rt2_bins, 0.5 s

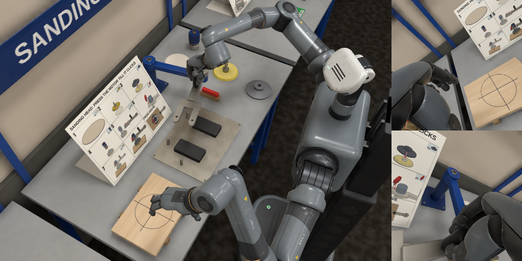R 568 -101 1081, 0 0 -100, 83 -56 0, 16, tips 16 31 123, 25 63 124, 6 64 124, -14 59 121. L 403 451 1143, 0 0 -100, -100 0 0, 96, tips 17 13 122, 29 -106 123, 6 -107 125, -18 -107 121. Base. Camera 193 858 2119, 22 -56 -80, -93 -37 1

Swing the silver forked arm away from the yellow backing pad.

0 150 172 128 127 128 83 250 128 128 128 128 128 128 128 128 128 128 128 128 128 128 128 128 128 128 0 128 128 128 128 128 128 128 128 128 128 128 128 128 128 128
